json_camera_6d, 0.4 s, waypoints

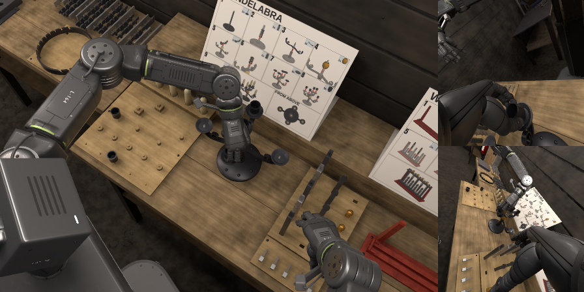R 185 206 871, -1 46 89, -18 -87 45, 81, tips 13 -10 103, 18 89 104, 3 89 105, -11 90 102, -24 88 86. L 30 16 1105, -1 46 89, -25 -86 44, 24, tips 15 -20 104, 20 -58 105, 5 -57 105, -8 -34 49, -18 -33 45. Base. Camera 1190, 1 -46 -89
{"right": {"position": [0.185, 0.206, 0.871], "rotation": [-0.984, 0.155, -0.091, -0.180, -0.874, 0.452], "gripper": 0.081, "thumb": [0.013, -0.010, 0.103], "index": [0.018, 0.089, 0.104], "middle": [0.003, 0.089, 0.105], "ring": [-0.011, 0.090, 0.102], "little": [-0.024, 0.088, 0.086]}, "left": {"position": [0.030, 0.016, 1.105], "rotation": [-0.968, 0.220, -0.125, -0.253, -0.860, 0.444], "gripper": 0.024, "thumb": [0.015, -0.020, 0.104], "index": [0.020, -0.058, 0.105], "middle": [0.005, -0.057, 0.105], "ring": [-0.008, -0.034, 0.049], "little": [-0.018, -0.033, 0.045]}, "base": [0.000, 0.000, 0.000]}

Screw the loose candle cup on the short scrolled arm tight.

{"right": {"position": [0.183, 0.205, 0.871], "rotation": [-0.984, 0.155, -0.091, -0.180, -0.874, 0.452], "gripper": 0.081, "thumb": [0.013, -0.010, 0.103], "index": [0.018, 0.089, 0.104], "middle": [0.003, 0.089, 0.105], "ring": [-0.011, 0.090, 0.102], "little": [-0.024, 0.088, 0.086]}, "left": {"position": [0.029, 0.015, 1.106], "rotation": [-0.512, 0.759, -0.402, -0.859, -0.461, 0.224], "gripper": 0.035, "thumb": [0.013, -0.014, 0.104], "index": [0.019, -0.064, 0.105], "middle": [0.005, -0.063, 0.105], "ring": [-0.008, -0.034, 0.051], "little": [-0.018, -0.033, 0.045]}, "base": [0.000, 0.000, 0.000]}
